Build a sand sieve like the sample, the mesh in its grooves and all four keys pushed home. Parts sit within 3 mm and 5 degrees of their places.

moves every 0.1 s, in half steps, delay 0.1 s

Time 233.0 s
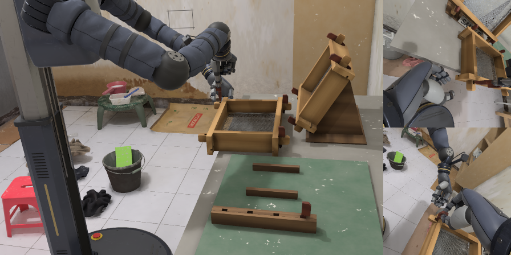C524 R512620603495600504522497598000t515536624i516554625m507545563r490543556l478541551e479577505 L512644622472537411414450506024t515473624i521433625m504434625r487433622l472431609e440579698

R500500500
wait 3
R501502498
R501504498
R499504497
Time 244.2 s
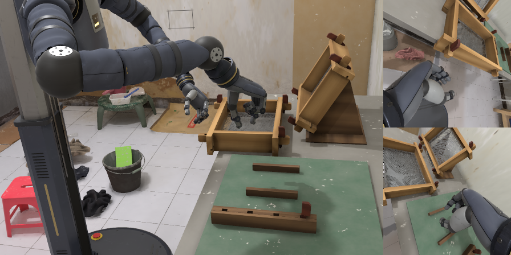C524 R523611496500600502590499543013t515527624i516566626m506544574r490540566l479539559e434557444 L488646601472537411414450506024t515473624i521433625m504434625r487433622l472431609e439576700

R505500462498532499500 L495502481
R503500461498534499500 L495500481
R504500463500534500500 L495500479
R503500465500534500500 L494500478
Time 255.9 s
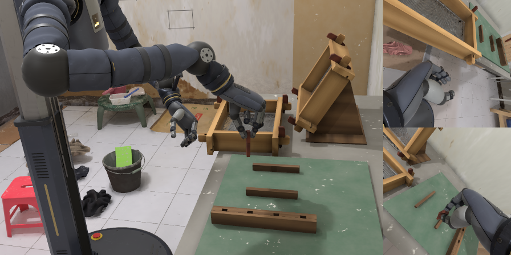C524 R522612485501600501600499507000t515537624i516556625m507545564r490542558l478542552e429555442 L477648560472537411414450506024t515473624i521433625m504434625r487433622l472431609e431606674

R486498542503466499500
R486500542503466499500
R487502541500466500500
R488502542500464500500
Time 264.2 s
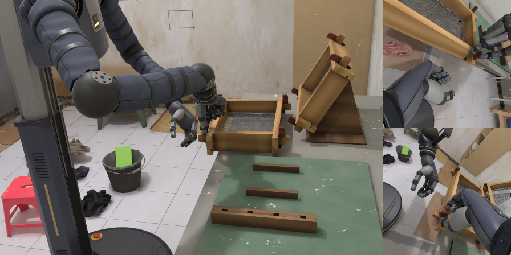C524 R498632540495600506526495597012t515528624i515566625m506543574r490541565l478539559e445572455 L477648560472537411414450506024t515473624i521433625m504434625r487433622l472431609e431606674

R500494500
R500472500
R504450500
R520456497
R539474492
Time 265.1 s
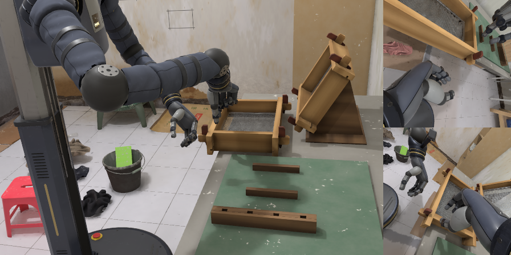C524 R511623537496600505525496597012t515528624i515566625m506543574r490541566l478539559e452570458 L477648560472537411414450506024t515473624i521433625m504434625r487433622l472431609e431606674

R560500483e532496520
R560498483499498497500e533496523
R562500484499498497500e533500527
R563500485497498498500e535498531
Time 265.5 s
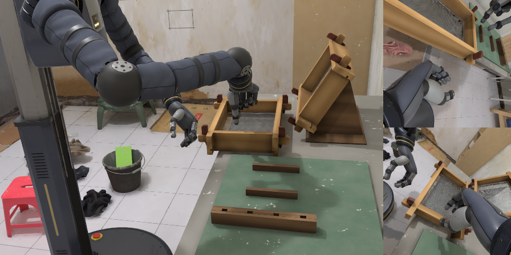C524 R522623534497600504524497597012t515528624i515566625m506543574r490541566l478539559e457570462 L477648560472537411414450506024t515473624i521433625m504434625r487433622l472431609e431606674

R563500485e536498534
R562498486e535498535
R561498488497500496500e537494536
R563498485497498496500e539490540
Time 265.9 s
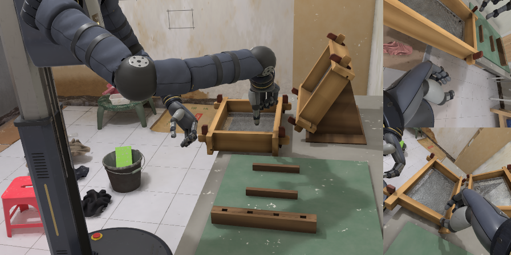C524 R536623531497600503523498597012t515528624i515566625m506543574r490541566l478539559e465569470 L477648560472537411414450506024t515473624i521433625m504434625r487433622l472431609e431606674

R565500486
R561502488498500499500
R538502494497500498500
hold
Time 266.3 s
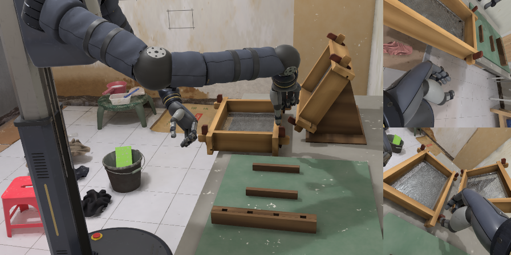C524 R550623528498600502522498597012t515528624i515566625m506543574r490541566l478539559e474567480 L477648560472537411414450506024t515473624i521433625m504434625r487433622l472431609e431606674

hold
hold
R497510501t501501500i500499500
R497520501
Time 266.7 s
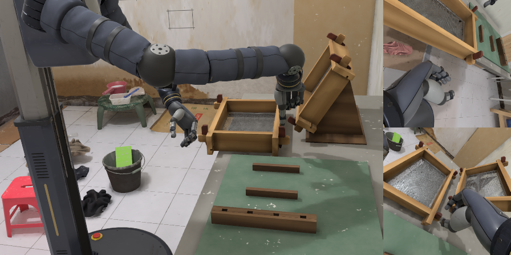C524 R551623527499600501522499598012t515528624i515566625m506543574r490541566l478539559e475567482 L477648560472537411414450506024t515473624i521433625m504434625r487433622l472431609e431606674

R497524501t500505499i500495499r500500499
R498522499t500502500i500497500r500499500
R498522499t500503499i500496499r500500499
R498522499t500499500i499500500r500499500
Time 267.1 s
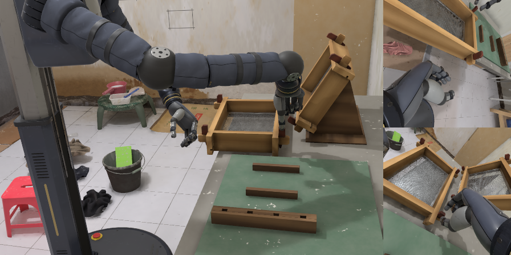C524 R551628527499600501522500598007t515531624i516563625m506543574r490540566l478539559e474569482 L477648560472537411414450506024t515473624i521433625m504434625r487433622l472431609e431606674

R500514500t500503499i500496499r500500499
R500504500t500508498i501492498m500500497r500500497l501500498
Rt501512497i502488496
Rt500496501i500504501m500500501r500500501l500500501
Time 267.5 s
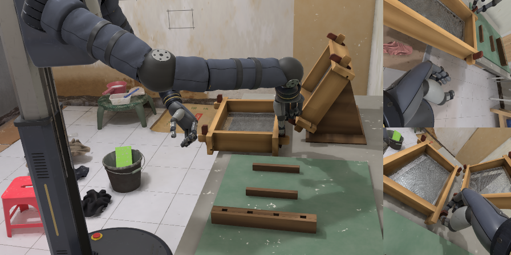C524 R551631527499600501522500598002t515534623i516559624m506543573r490540565l479539559e474570483 L477648560472537411414450506024t515473624i521433625m504434625r487433622l472431609e431606674

Rt500494502i499505502
Rt500499500i500500501m500500501r500500501l500500501
Rt501507498i501492498m500500497r500500497l501500497
Rt501510497i502489496l501500497
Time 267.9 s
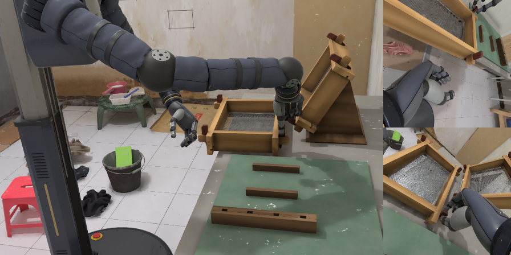C524 R551631527499600501522500598002t515534623i516559625m506543573r490540565l479539559e474570483 L477648560472537411414450506024t515473624i521433625m504434625r487433622l472431609e431606674

Rt499500502i499503501m500500502r500500502l500500501
Rt499497501i499501500m500500503r500500503
Rt500502499i500497499m500501500r500501501l500500501
Rt501509497i502489497m500500497r500500497l501500497
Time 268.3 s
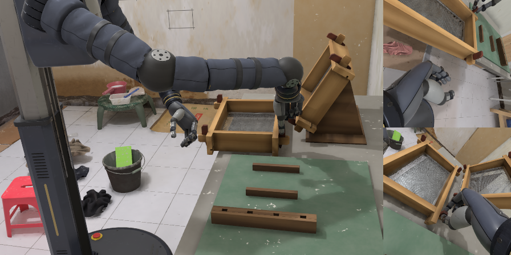C524 R551631527499600501522500598000t515535624i516558624m506543574r490540565l479539559e474570483 L477648560472537411414450506024t515473624i521433625m504434625r487433622l472431609e431606674

Rm500500497r500500497l501500497
Rm500500497r500500497
Rm500500497r500500497l501500498
Rm500500497l500500498
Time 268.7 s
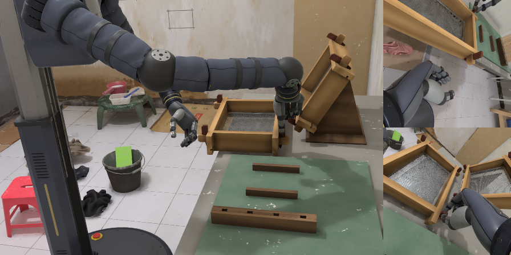C524 R551631527499600501522500598000t516537623i517556625m506544570r490540562l479539556e474570483 L477648560472537411414450506024t515473624i521433625m504434625r487433622l472431609e431606674

Rm500500497r500500497l500500498
Ri501491497m500500497l500500498
hold
Rt501511497i502489496m500500497r500501498l500501498
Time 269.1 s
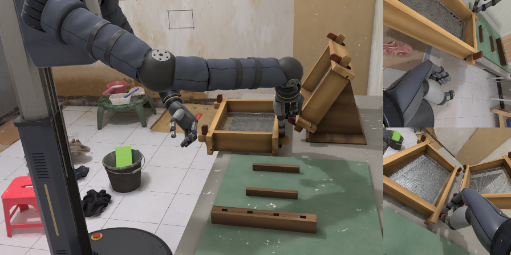C524 R551631527499600501522500598000t515537623i516555625m506544566r490540559l479539553e474570483 L477648560472537411414450506024t515473624i521433625m504434625r487433622l472431609e431606674

R501502498t502519492i504481491m500501498l500501499
R503502499t503524489i505477488l500501499
R503504499t503524489i505476488m500501499r499501499l500501499
hold
R501506498r500501499l500501499
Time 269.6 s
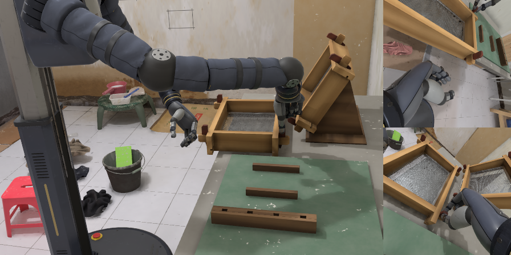C524 R551631527499600501522499598000t516538623i516555624m506545564r490541557l478541552e475570484 L477648560472537411414450506024t515473624i521433625m504434625r487433622l472431609e431606674

R499508497i505476488r500502499
R499508497
R499510497500500500500
R499512497
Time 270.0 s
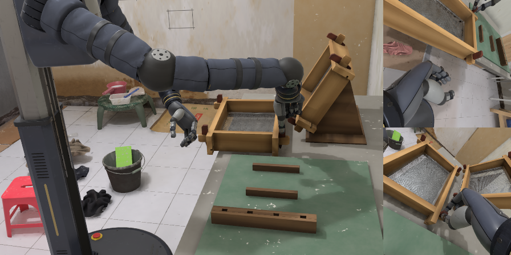C524 R551631527499600501522499598000t516539623i516555624m506545563r490543556l478542551e475570484 L477648560472537411414450506024t515473624i521433625m504434625r487433622l472431609e431606674

R499514497
hold
hold
R499510497t502520491i504478489m500500499
R499508497t501517494i503481492
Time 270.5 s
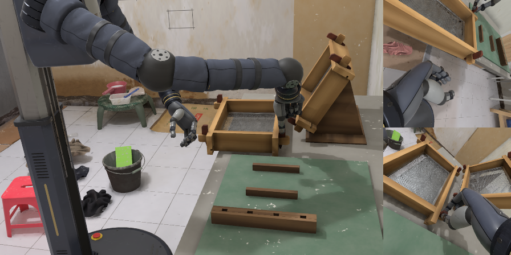C524 R551631527500600501522499598000t516539623i516555624m506545563r490543556l478542551e474571484 L477648560472537411414450506024t515473624i521433625m504434625r487433622l472431609e431606674

R499504497t501514495i503484493
R499500497t500512496i500485494
R499496497t500510497i497486494
R499494497t501509497i499487495
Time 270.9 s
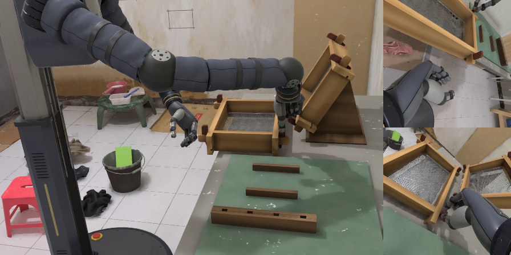C524 R551631527499600501522499598000t515539623i519556625m506545562r490543556l478542551e474571484 L477648560472537411414450506024t515473624i521433625m504434625r487433622l472431609e431606674

R501494498t503509497i501488495
Ri502489496
hold
Rt502509497i501490496
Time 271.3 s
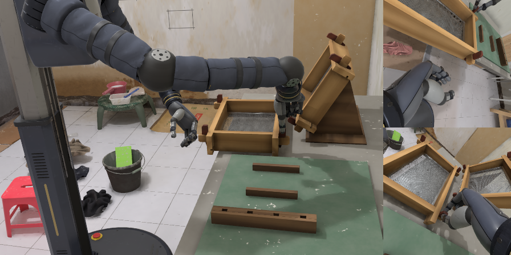C524 R551630527499600501522499598000t515537624i517555625m506545562r490543556l478542551e474570483 L477648560472537411414450506024t515473624i521433625m504434625r487433622l472431609e431606674

hold
R500502500
R499506502
R499508502
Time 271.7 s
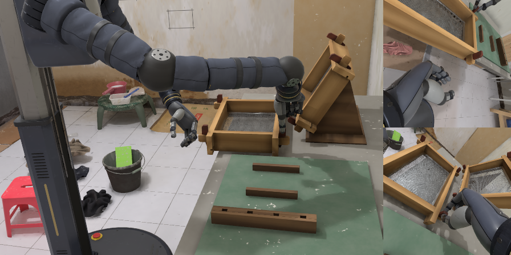C524 R551630527499600501522499598000t515537623i516555625m506545562r490543556l478542551e474570484 L477648560472537411414450506024t515473624i521433625m504434625r487433622l472431609e431606674

R499508502
hold
R498506499
hold
hold
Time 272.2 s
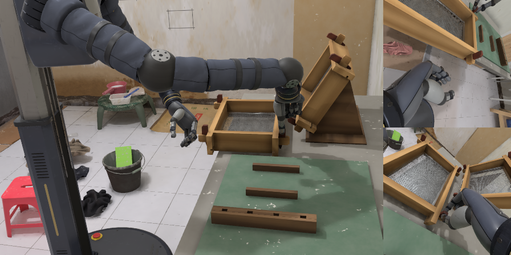C524 R551631527499600501522499598000t516537623i516555625m506545562r490543556l478542551e474571484 L477648560472537411414450506024t515473624i521433625m504434625r487433622l472431609e431606674

Rt501506498i501493498 L500500500
Rt500502499i500498499
Rt500499500i500501500
Rt500498500i500502500
R500502500t500497500i499503500
Rt500496500i499504500
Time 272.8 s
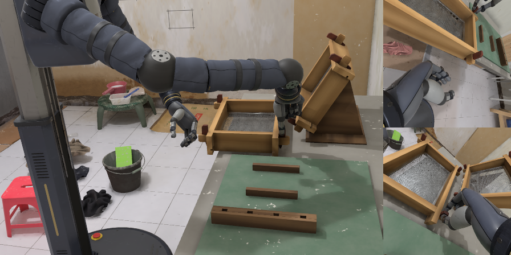C524 R551632527499600501522499598001t515535624i516557625m506545562r490543556l478542551e474571484 L477648560472537411414450506024t515473624i521433625m504434625r487433622l472431609e430606674

Rt500494500i499507500m500499505r500498504l500498504
Rt500495501i499507501m500499504r500499504l500499503
Rt500496501m500499507r500498507l501498506
Rr500500504l501499504
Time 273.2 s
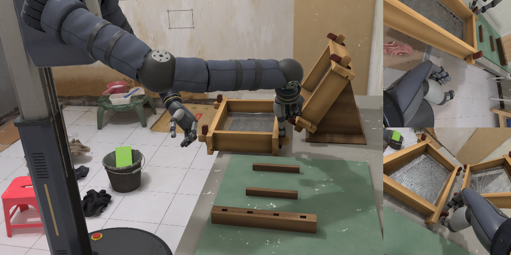C524 R551632527499600501522499598009t515530624i515564625m506544566r490542559l478540554e474571484 L477648560472537411414450506024t515473624i521433625m504434625r487433622l472431609e431606674

Ri500501500m500500504r500500503l500500503
Rm500501503r500500502l500500502
Rm500500502r500500502
Rm500500502
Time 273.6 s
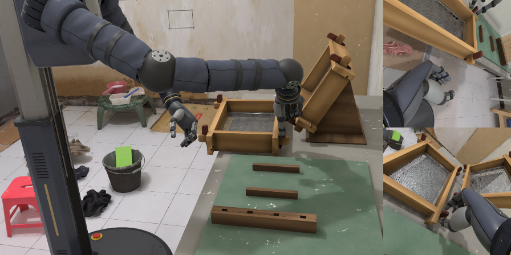C524 R551632527499600501522499598013t515527625i515566626m507544572r490541564l478539558e474571484 L477648560472537411414450506024t515473624i521433625m504434625r487433622l472431609e431606674

Rm500500502r500499501l501500501
R500498500t500499500i500501500r500499501
R500486500
R502474501t500498500i500502500
R502470501i500501500
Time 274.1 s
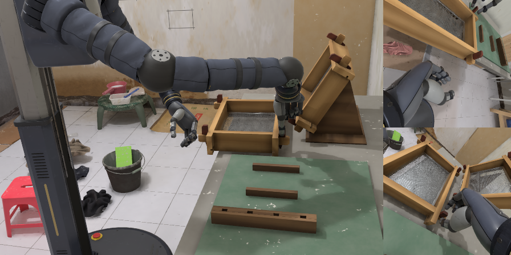C524 R551630527499600501522499598014t515527625i515567626m507544574r490540566l479539559e474571483 L477648560472537411414450506024t515473624i521433625m504434625r487433622l472431609e431606674

R500470500t500498500i500502500
R500470500i500501500e501482489
R500472500
R500482500
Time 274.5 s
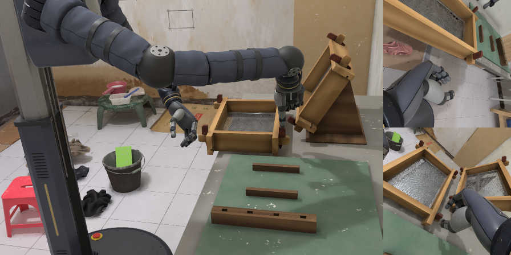C524 R551622527499600501522499598017t515525625i515569626m507544574r490540566l479539559e475567481 L477648560472537411414450506024t515473624i521433625m504434625r487433622l472431609e431606674

R500494500
hold
hold
R504508497t500501500i500499500
R506518494t500506499i500494499l500500499
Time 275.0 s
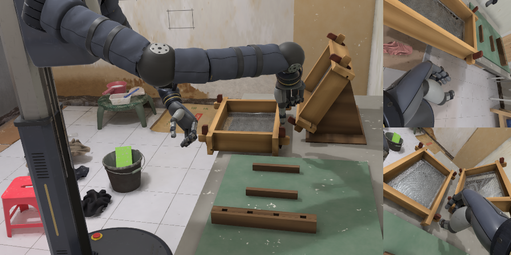C524 R552622527499600501522499598017t515525625i515569626m507544574r490540566l479539559e475566481 L477648560472537411414450506024t515473624i521433625m504434625r487433622l472431609e430606674

R503524495t500503500i499497500l500500501
R500524500t500504499i500496499l500500499
R500524500t500501500i500499500l500500501
R498522499t501503499i501496499l500500499
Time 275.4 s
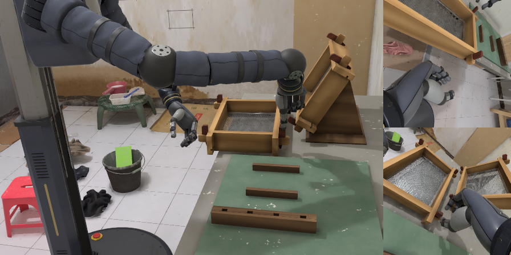C524 R552626527499600501522499598011t515528624i515565625m507544574r490540566l479539560e475568483 L477648560472537411414450506024t515473624i521433625m504434625r487433622l472431609e430606674

R498522499t500500501i500500501l500500501
R499522502t500502500i500498500l500500499
R499514502t500498500i500501500l501500500
Rt500499500i500501500
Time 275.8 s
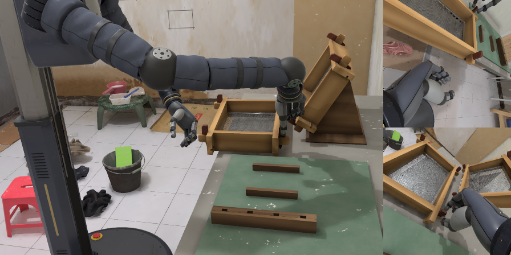C524 R552631527499600501522499598009t515530624i515563625m507544574r490540566l479539559e475570485 L477648560472537411414450506024t515473624i521433625m504434625r487433622l472431609e430606674

R500500500l500500501
hold
hold
R501498503
R501496507
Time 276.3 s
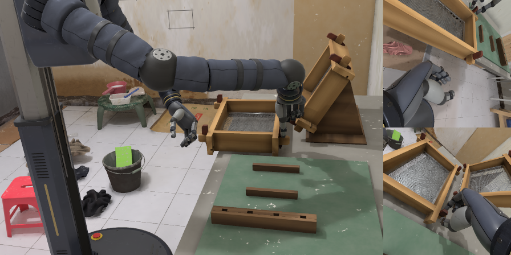C524 R552632527499600501522499598010t515529624i516564625m507544574r490540566l478539560e475570485 L477648560472537411414450506024t515473624i521433625m504434625r487433622l472431609e430606674

R502496508
R502498508
R503500506
R503502506
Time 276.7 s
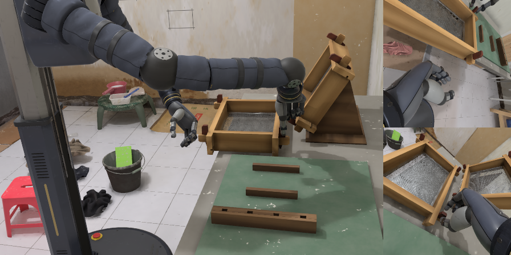C524 R553631529499600501522499598010t515529624i516564625m507544574r490540566l478539560e476570486 L477648560472537411414450506024t515473624i521433625m504434625r487433622l472431609e430606674

hold
R499500502
hold
hold
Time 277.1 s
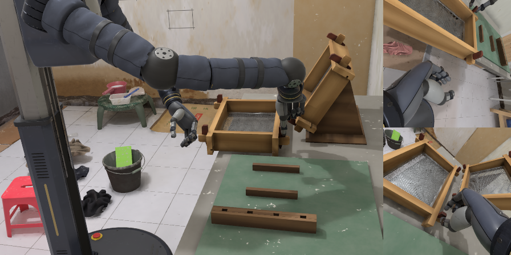C524 R553632529499600501522499598010t515529624i516564625m507544574r490540566l478539560e476570486 L477648560472537411414450506024t515473624i521433625m504434625r487433622l472431609e430606674

R501500503
R500500504
hold
hold
Rt500501500
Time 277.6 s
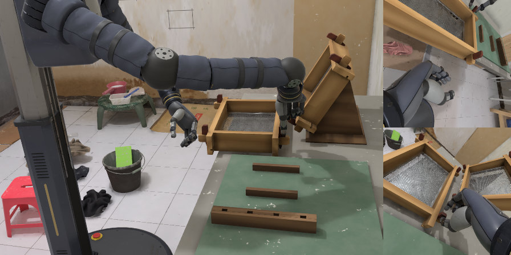C524 R553632530499600501522499598011t515528625i516564625m507544574r490540566l478539560e476570487 L477648560472537411414450506024t515473624i521433625m504434625r487433622l472431609e431606674

hold
hold
R501500503t500502500
R502500505
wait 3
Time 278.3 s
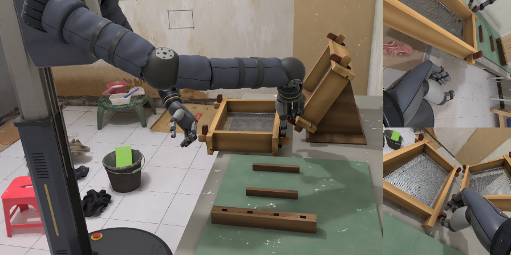C524 R553632530499600501522499598011t515528625i516564625m507544574r490540566l478539560e476570487 L477648560472537411414450506024t515473624i521433625m504434625r487433622l472431609e431606674

Rt500503499
hold
Rt501503499
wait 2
R497496489t500501500i499501500 L495500504t500504500i500496500m500496500r500496500l500496500
R495490481t500499500i499503500 L491502509t500505500m500495500r500495500l500495500
R494474485t500498500 L490502510t500507500i500493500m500493500r500493500l500493500
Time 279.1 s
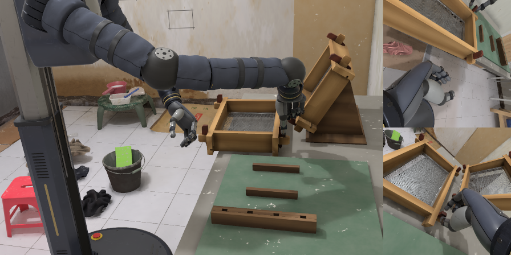C524 R553631529499600501522499598009t515530624i515565625m507544574r490540566l478539560e476570486 L477648560472537411414450506028t515475624i521431625m504432625r487431622l473429609e430606674

R496460495t500495500i500504500 L489498508t500504500i500497500m500496500r500496500l500497500
R500452500 L491498509t500507500i500493500m500493500r500493500l500494500
R497454498t500496500i500503500e499476481 L491500509t500504500i500497500m500497500r500497500l500497500
R482462483t500493500i500506500 L491500509t500508500i500492500m500492500r500492500l500492500
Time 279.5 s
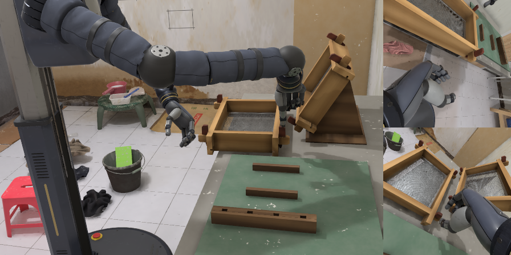C524 R552623528499600501522499598016t515525624i515569625m507544574r490540566l478539560e475568483 L474648562472537411414450506043t515482624i521424625m504424625r487423622l473422609e428606676

R465470469t500496500i500504500 L491500509t500503500i500497500m500497500r500497500l500497500
R455474457t500491500i500509500 L490500506t500509500i500491500m500492500r500492500l500492500
R455472457t500497500i500503500 L490500506t500503500i500497500m500497500r500497500l500497500
R456474460t500490500i500510500 L491500509t500509500i500491500m500491500r500491500l500493499
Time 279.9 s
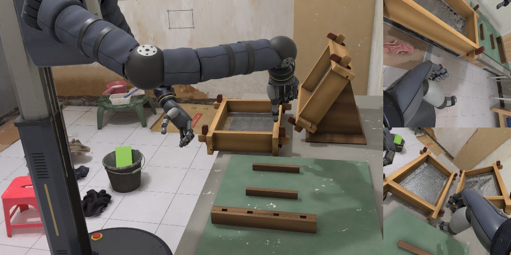C524 R545616520500600501522499598027t515518624i515576626m507544574r490540566l478539560e469565473 L472648564472537411414450506057t515489624i521417626m504417625r487416622l472414609e427605678

R458474461t500497500i500503500 L492500510t501503500i500498500m500497500r500497500l500498500
R459476459t500490500i500510500 L492500510t501510500i500491500m500491500r500491500l500492498
R458478456t500497500i500502500 L491500509t500504500i500497500m500497500r500497500l500499500
R455478457t500490500i500510500 L490500506t500510500i500491500m500491500r500491500l500492497
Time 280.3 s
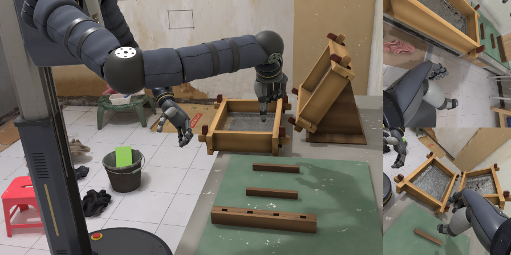C524 R536610511500600501522499598039t515510624i515585626m507544574r490540566l478539560e461563462 L471648566472537411414450506073t515497624i521409626m504409625r487408622l472407608e425604680

R452478459t500496500i500503500 L490498506t500504500i500497500m500496500r500497500l500497499
R452480462t500489500i500510500 L491498509t500509500i500493500m500490500r500491500l500492496
R456480464t500495500i500504500e459476466 L491500511t500504500m500496500r500496500l500496498
R457478462t500489500i500511499 L492500510t500508499i500493499m500491500r500492500l499493496
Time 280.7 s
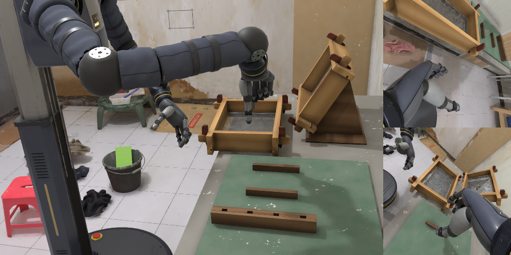C524 R526606502500600501522499598053t515500625i515594626m507544574r490540566l478539560e451560453 L468648567472537411414450506091t515506624i521401626m504400626r487400622l473401605e423603681

R460478462t500488499i500511498 L493500508i500494499r500494500
R474486477 L495500504
hold
Ll501501501
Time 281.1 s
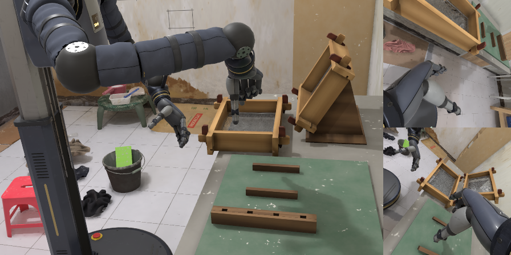C524 R519602496500600501522499598071t515488623i515605624m507544574r490540566l478539560e442556447 L467648569472537411414450506096t515512623i521396625m504394626r487394622l472396602e422602683

R502502501
Ll501500500
Ll500499500
hold
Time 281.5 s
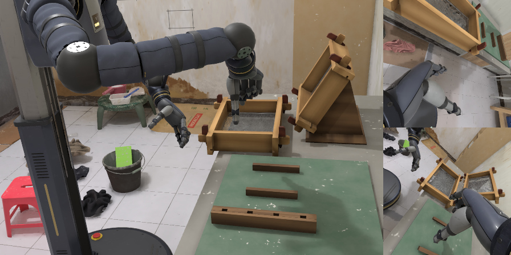C524 R519602496499600501522499598072t515488623i515605624m507544574r490540566l478539560e443556447 L467648569472537411414450506096t515512623i521396625m504394626r487393622l473397603e422602683

hold
hold
hold
hold
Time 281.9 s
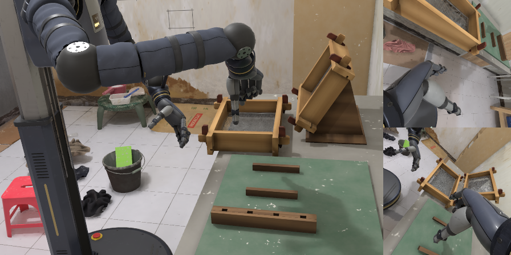C524 R519602496499600501522499598072t515488623i515605624m507544574r490540566l478539560e443556447 L467648569472537411414450506096t515512623i521396625m504394626r487393622l472396602e422602683

hold
hold
hold
hold
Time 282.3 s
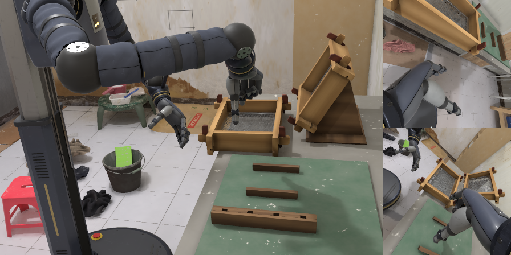C524 R519602496499600501522499598072t515488623i515605624m507544574r490540566l478539560e443556447 L467648569472537411414450506096t515512623i521396625m504394626r487393622l472396602e422602683

done
